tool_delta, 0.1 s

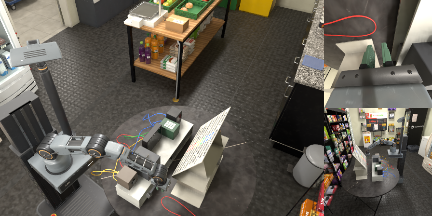R 10 1392 729, 4 99 9, -89 0 45, 21. Base. Camera 1535, 1 72 70, 100 -1 0

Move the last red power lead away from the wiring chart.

R499497538500500501500 B500500500
